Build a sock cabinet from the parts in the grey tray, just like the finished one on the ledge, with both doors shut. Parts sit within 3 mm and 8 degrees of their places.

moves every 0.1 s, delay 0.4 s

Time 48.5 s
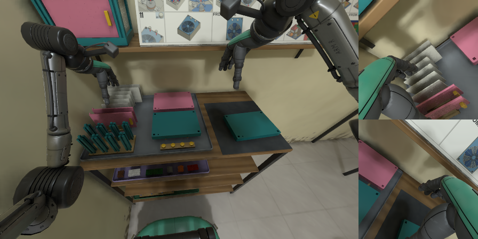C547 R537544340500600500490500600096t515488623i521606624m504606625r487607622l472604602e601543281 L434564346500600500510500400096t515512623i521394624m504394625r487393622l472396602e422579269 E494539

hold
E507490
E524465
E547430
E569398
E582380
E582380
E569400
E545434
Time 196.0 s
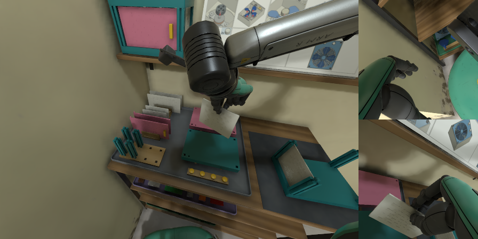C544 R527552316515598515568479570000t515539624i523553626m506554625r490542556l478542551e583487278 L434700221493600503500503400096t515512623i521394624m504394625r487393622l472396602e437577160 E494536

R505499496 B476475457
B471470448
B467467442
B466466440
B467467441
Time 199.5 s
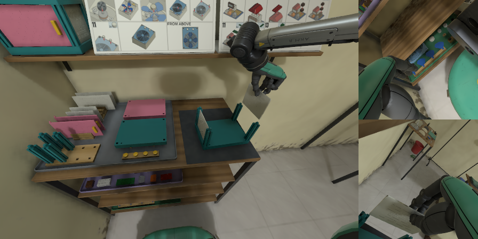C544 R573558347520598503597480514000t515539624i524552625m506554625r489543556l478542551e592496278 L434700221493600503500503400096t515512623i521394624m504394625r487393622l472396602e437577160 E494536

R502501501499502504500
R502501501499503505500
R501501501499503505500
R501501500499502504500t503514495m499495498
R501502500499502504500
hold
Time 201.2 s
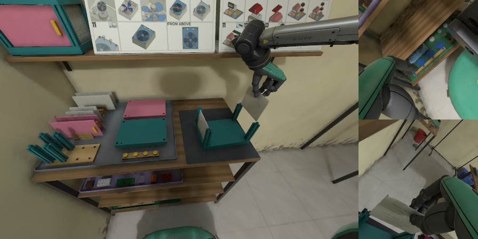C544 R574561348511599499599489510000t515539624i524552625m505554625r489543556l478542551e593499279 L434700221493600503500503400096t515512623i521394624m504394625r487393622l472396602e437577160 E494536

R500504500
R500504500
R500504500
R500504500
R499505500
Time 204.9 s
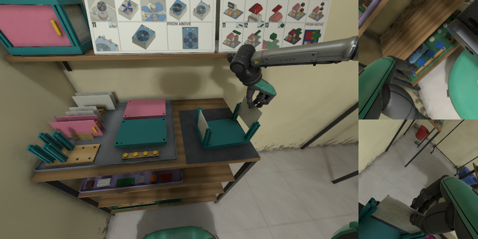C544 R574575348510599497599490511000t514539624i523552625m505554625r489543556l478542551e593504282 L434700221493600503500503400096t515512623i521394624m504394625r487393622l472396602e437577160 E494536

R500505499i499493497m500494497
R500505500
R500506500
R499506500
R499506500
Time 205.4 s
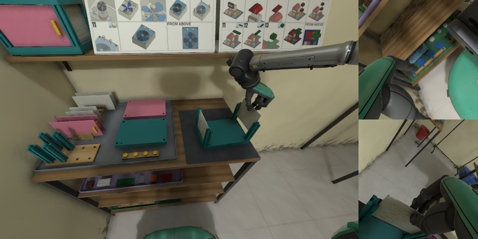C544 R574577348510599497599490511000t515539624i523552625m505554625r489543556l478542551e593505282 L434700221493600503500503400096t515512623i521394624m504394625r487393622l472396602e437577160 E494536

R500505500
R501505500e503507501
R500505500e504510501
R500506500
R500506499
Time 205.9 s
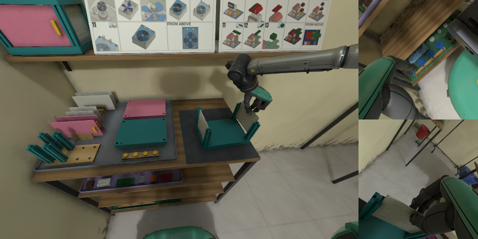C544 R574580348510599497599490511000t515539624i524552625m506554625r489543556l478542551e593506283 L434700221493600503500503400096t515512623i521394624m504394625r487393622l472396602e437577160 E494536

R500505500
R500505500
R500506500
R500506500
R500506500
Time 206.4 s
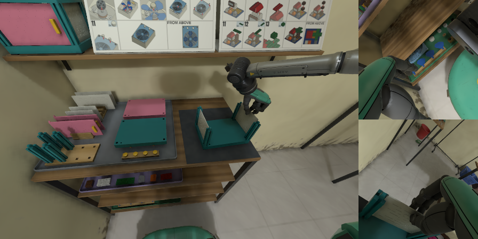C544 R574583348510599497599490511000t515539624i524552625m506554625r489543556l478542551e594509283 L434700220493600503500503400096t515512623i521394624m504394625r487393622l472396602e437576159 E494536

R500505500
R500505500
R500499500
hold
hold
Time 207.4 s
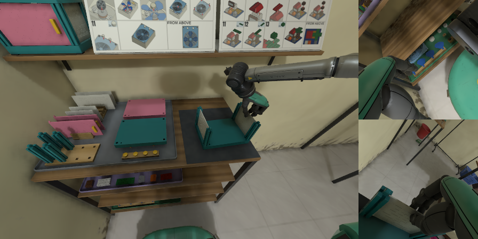C544 R574586348510599497599490511000t515539624i524552625m506554625r489543556l478542551e594510284 L434700220493600503500503400096t515512623i521394624m504394625r487393622l472396602e437576159 E494536

Rt500499500i500500499m500501500
Rt500499500i500501500
Rt500499500i500502500m500502500
Rt500498500i500502500m500502500
Rt500496500i500504500m500504500
Rt501495500i500506500m500505500r500498504l500498504
Rt501497500r500499504l500499503
Rr500498507l501498506
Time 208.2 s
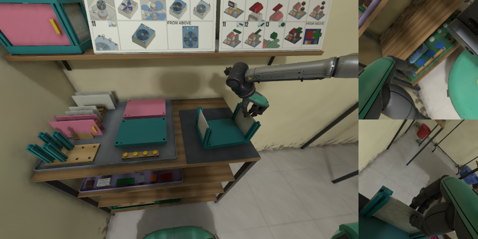C544 R574586348510599497599490511004t514536624i524555625m506556625r489543556l478542551e594510284 L434700220493600503500503400096t515512623i521394624m504394625r487393622l472396602e437576159 E494536

Rl501500503
Rr500500503l500500503
Rr500500502l500500502
Rr500500502
hold
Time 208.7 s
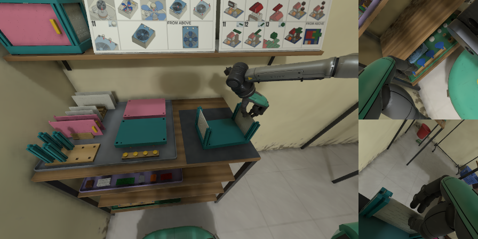C544 R574586348510599497599490511014t515532624i524561625m506561625r490540563l478540557e593510284 L434700220493600503500503400096t515512623i521394624m504394625r487393622l472396602e437576159 E494536

Rr500500502l501500501
R500499499
R501497497
R501494494
R501491491
R500487490
R498482490l500499500
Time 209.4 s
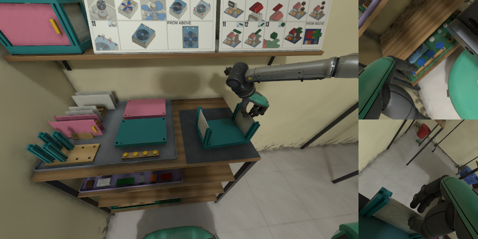C544 R574585347510599497599490511014t515532624i524561625m506561625r490540566l479540559e594510284 L434700220493600503500503400096t515512623i521394624m504394625r487393622l472396602e437576159 E494536

R489480490499500500500
R479479490
R467482491500499500500
R460484492501497499500
R458489494501492498500
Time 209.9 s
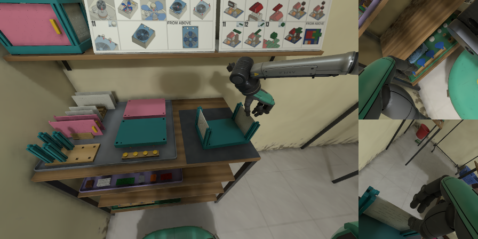C544 R573578342510599497599491511014t515532624i524561625m506561625r490540566l479539559e596507281 L434700220493600503500503400096t515512623i521394624m504394625r487393622l472396602e437576159 E494536

R460494498502488498500
R461498500503485498500e479491509
R461500501503483498500
R461500502503482497500
R461501502504482497500
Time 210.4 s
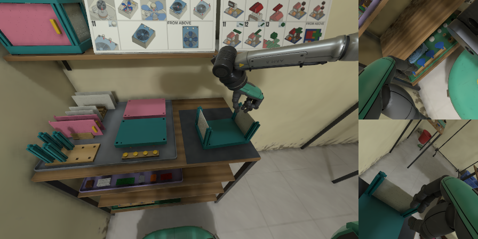C544 R554572339512599500597488521014t515532624i524561625m506561625r490540566l479539559e588503285 L434700220493600503500503400096t515512623i521394624m504394625r487393622l472396602e437576159 E494536

R462500502504482497500
R462500501504482497500
R462501501504482498500
R462501501504482498500
R462501501503482497500
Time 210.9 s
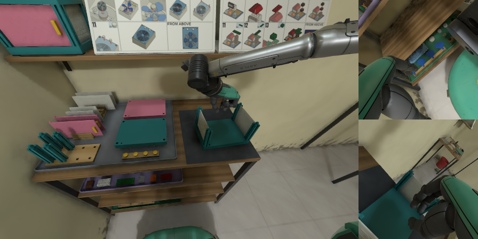C544 R534572341516598510585481549014t515532624i524561625m506561625r490540566l479539559e576500290 L434700221493600503500503400096t515512623i521394624m504394625r487393622l472396602e437577160 E494536

R461501502504482497500
R461501502504482497500
R462501501504482497500
R463501501504482498500e479497501
R463502501504482498500
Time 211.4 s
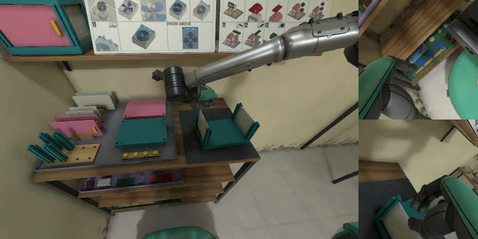C544 R514573342517596522564473572014t515532624i524561625m506561625r490540566l479539559e565499293 L434700221493600503500503400096t515512623i521394624m504394625r487393622l472396602e437577160 E494536

R463501501503482497500e485505503
R464500501503483497500e489511506
R472500501503486498500e492510505
R481499501503490499500e494502501
R491502500501495500500
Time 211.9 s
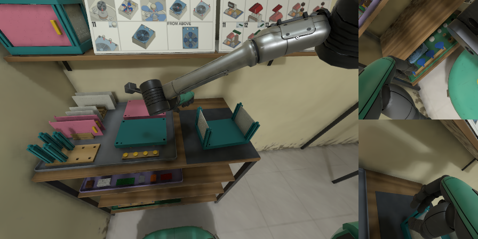C544 R494573343513594533537465586014t515532624i524561625m506561625r490540566l479539559e554499294 L434700220493600503500503400096t515512623i521394624m504394625r487393622l472396602e437576159 E494536

R496499500
hold
hold
hold
B503504506
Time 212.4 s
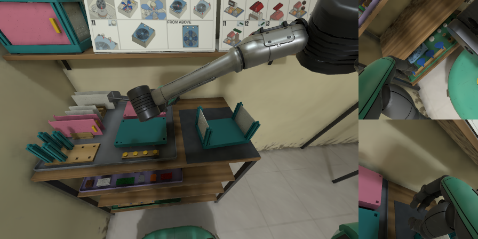C545 R485572343510592537523461589014t515532624i524561625m506561625r490540566l479539559e551501295 L434699220493600503500503400096t515512623i521394624m504394625r487393622l472396602e437576159 E494536

B511512520
B520523537
B528533552
B533540563
B536544568
B535543568
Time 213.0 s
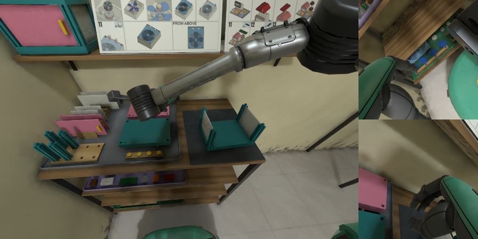C544 R485572344509592538523461589014t515532624i524561625m506561625r490540566l479539559e553501293 L433699221493600503500503400096t515512623i521394624m504394625r487393622l472396602e436576160 E494536

B532539562
B526532551
B519522535
B510510517
hold
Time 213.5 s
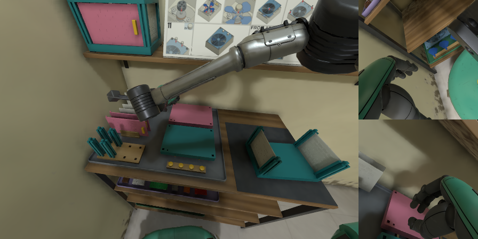C545 R485573343510592537523462589014t515532624i524561625m506561625r490540566l479539559e552501294 L434699220494600503500503400096t515512623i521394624m504394625r487393622l472396602e437576159 E494536

hold
hold
hold
hold
hold
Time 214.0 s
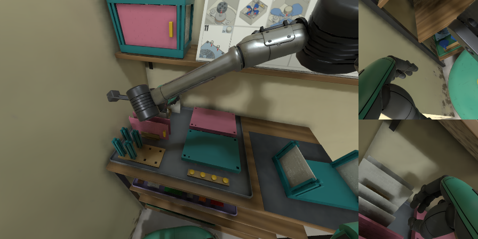C545 R485572343510592537523461589014t515532624i524561625m506561625r490540566l479539559e551501295 L434699220493600503500503400096t515512623i521394624m504394625r487393622l472396602e436576159 E494536

hold
R499501507t500502500i500499500m500499500
R494503516t500505499i499499500m500498499r500500499e498512505
R489507529t500501500m500499500e494523509
R486511540
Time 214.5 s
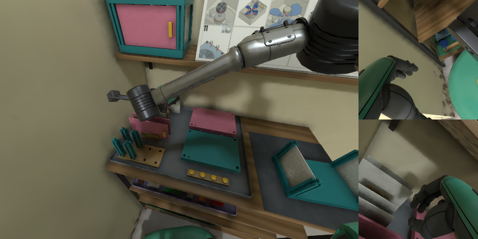C545 R485572343510592537523461589014t515532624i524561625m506561625r490540566l479539559e551501295 L434699220493600503500503400096t515512623i521394624m504394625r487393622l472396602e437576159 E494536

R485512546
R486511545501499500500
R490509539
R494508533
R498507528
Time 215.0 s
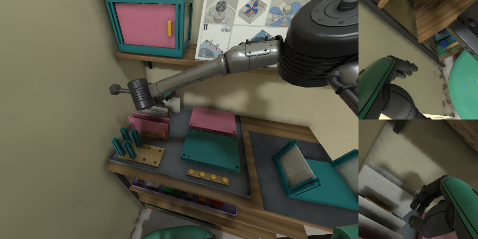C545 R479577361510593537523462590011t515534624i523560625m506560625r490540566l479539559e546509298 L434699220493600503500503400096t515512623i521394624m504394625r487393622l472396602e437576159 E494536

R501506525
R502505522
R502505520
R502504516
R501502510
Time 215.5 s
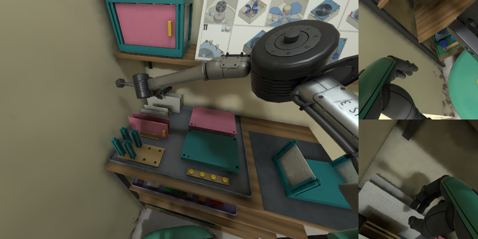C545 R477580376510592537523462589011t515534624i523560625m506560625r490540566l479539559e539517299 L434699220493600503500503400096t515512623i521394624m504394625r487393622l472396602e437576159 E494536

R500501505
hold
R500499500
hold
hold
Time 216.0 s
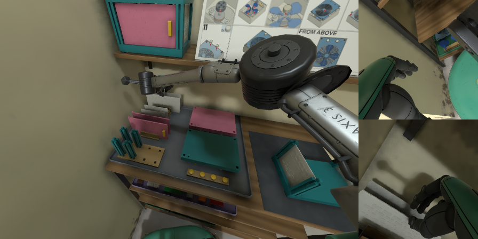C545 R478582383510592537523461589011t515534624i523560625m506560625r490540566l479539559e537521299 L434699220493600503500503400096t515512623i521394624m504394625r487393622l472396602e437576159 E494536

R499502500501500500500
R499504500
R499506500
R500505500
R500505499
R500505499
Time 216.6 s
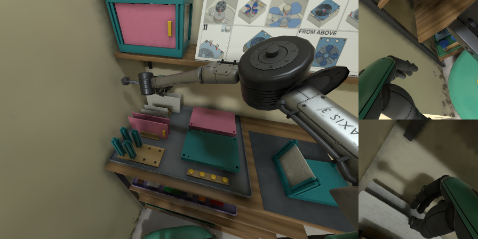C545 R478583383510592538523460589011t515534624i523560625m506560625r490540566l479539559e536521299 L434699220493600503500503400096t515512623i521394624m504394625r487393622l472396602e437576159 E494536

R500506500
R500506500
R500505500
R500505500e501507501
R500505500e502509501
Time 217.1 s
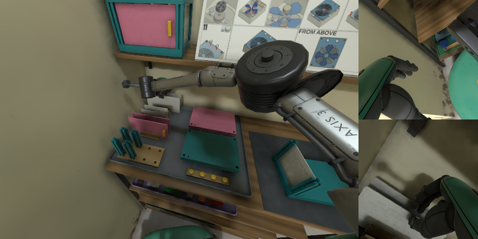C545 R477586383510592538523460589011t515534624i523560625m506560625r490540566l479539559e536523299 L434699220493600503500503400096t515512623i521394624m504394625r487393622l472396602e437576159 E494536

R500505500e502509501
hold
hold
hold
hold
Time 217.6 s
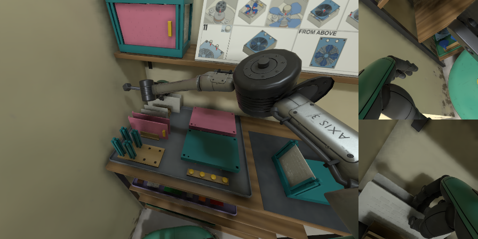C545 R477589383510592538523460589011t515534624i523560625m506560625r490540566l479539559e536526299 L434699220493600503500503400096t515512623i521394624m504394625r487393622l472396602e437576159 E494536

hold
hold
hold
R499500501
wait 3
Rt500505500i500496500m500495500
hold
Rt500505500i500496500m500495500
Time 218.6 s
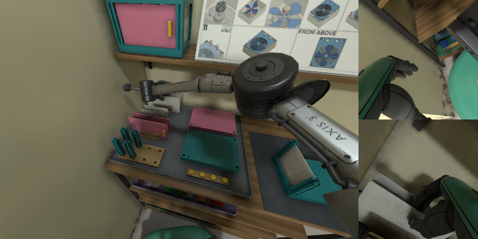C545 R477589383510592538523460589011t515534624i523560625m506560625r490540566l479539559e536527299 L434699220493600503500503400096t515512623i521394624m504394625r487393622l472396602e437576159 E494536

Rt500505500i500496500m500495500
Rt500499500i500495500m501500500
Rt500503499i500499500m500498499
Rt501509496i499498498m500496497r500500499l500501499
Rt501516495i499496498m499494497r500500497l501500497
Rt501515494i499494497m499493496l501500497
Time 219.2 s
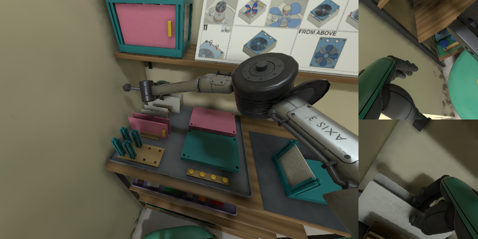C545 R477589383510592539523460589002t515538625i524555626m506555626r490540566l479539559e536527300 L434699220493600503500503400096t515512623i521394624m504394625r487393622l472396602e437576159 E494536

Rt501514495r500500497l501501497
Rr500500497l501501498
Rm500493497l500500498
Rr500500497l500500498
hold
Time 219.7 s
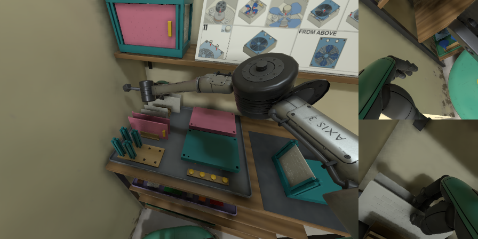C545 R477589383510592538523460589000t515540624i524555625m506555625r490540563l479539556e536527299 L434699220493600503500503400096t515512623i521394624m504394625r487393622l472396602e437576159 E494536

Rr500501497l500501498
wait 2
R500498500r500501498l500501499
R500496500
R500493500
R500491499r500502499
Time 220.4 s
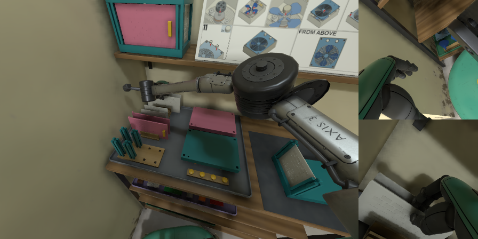C545 R477589383510592538523460589000t515540624i524555625m506555625r490541558l479541552e536527299 L434699220493600503500503400096t515512623i521394624m504394625r487393622l472396602e437576159 E494536

R500490499
R501490499
R501490498
R500490495
R499490492
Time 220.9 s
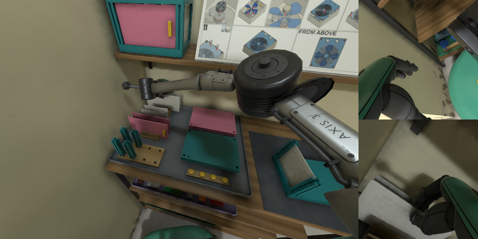C545 R477586383510592538523460589000t515540624i524555625m506555625r490543556l478541551e536525299 L434699220493600503500503400096t515512623i521394624m504394625r487393622l472396602e437576159 E494536

R499490490
R500493491
R500495494
R500497497
hold
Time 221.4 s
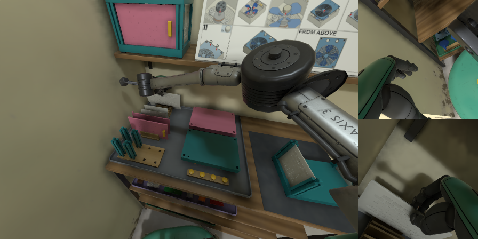C545 R477581380510592539523460589000t515540624i524554625m506554625r490543556l478541551e539521299 L434699220493600503500503400096t515512623i521394624m504394625r487393622l472396602e437576159 E494536

hold
hold
R504499498
R510499496
R519498494
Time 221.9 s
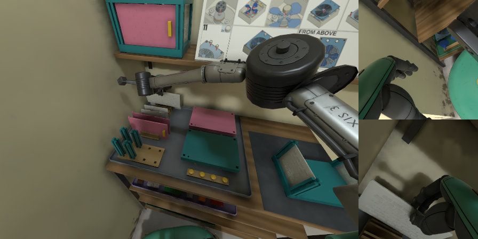C545 R477580378510592538523460589000t515540624i524554625m506554625r490543556l478541551e539520299 L434699220493600503500503400096t515512623i521394624m504394625r487393622l472396602e437576159 E494536

R528498492
R535498489e533485498
R538499487
R539497485
R540501483
R540496482
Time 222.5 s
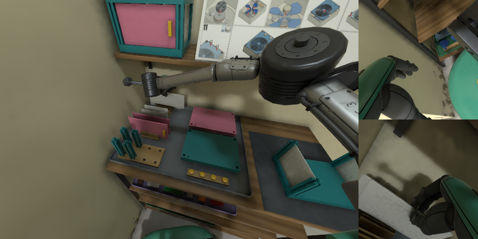C545 R486579376510592539523460589000t515540624i524554625m506554625r490543556l478541551e551516300 L434699220493600503500503400096t515512623i521394624m504394625r487393622l472396602e437576159 E494536

R540495480
R538494476499500500500
R534492472499498500500
R528488466498496500500
R521485461498495500500
